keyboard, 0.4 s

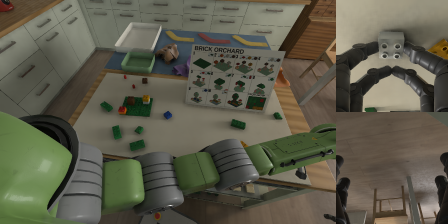R 590 687 -34, 20 98 -6, 28 0 96, 126, tips 18 -74 147, 18 74 147, -18 74 147, -18 -74 147. L 450 619 241, 5 98 20, -97 0 23, 26, tips 18 20 147, 18 -23 147, -18 -7 143, -18 7 143. Base. Head 24 52. Camera 1511, 0 79 61, 100 0 0

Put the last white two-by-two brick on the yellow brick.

L> a2 r8 w1 x15
